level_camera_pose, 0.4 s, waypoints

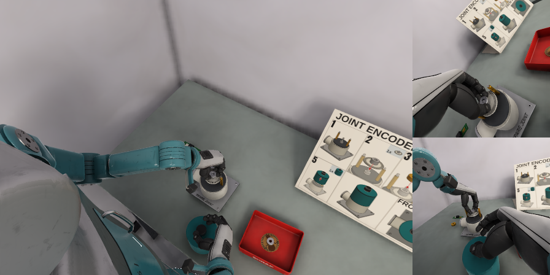R -64 768 242, -58 62 53, 67 0 74, 31, tips 15 24 124, 24 70 126, 7 70 125. L -34 786 418, 0 100 0, -83 0 -56, 13, tips 14 -32 124, 23 -59 125, 6 -60 125. Base. Camera 893, -6 81 58, 100 7 0
R484692310442562553567500574031t500500500i500500500m500500500 L492697354500600500417500444013t500500500i500500500m500500500 B500500500

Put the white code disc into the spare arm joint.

Rt500499500 L492698354500600500417500444001t502486496i499506498m500506497 B499500500
